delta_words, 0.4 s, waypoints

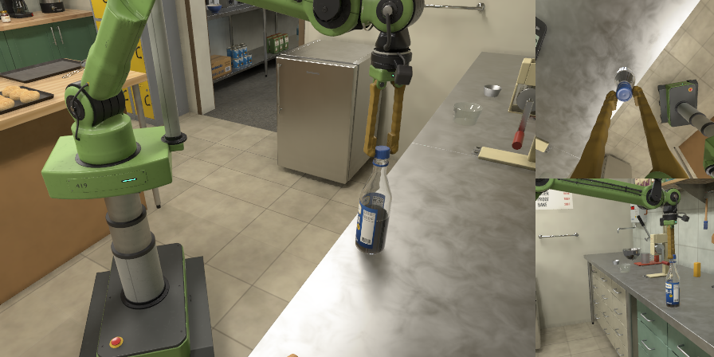R 216 352 720, 1 100 -3, -97 0 -23, 30. Camera 601, -1 50 86, 100 2 0

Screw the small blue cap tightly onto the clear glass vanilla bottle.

R down 1 near 2 tipaway 5 tipleft 1 close 29
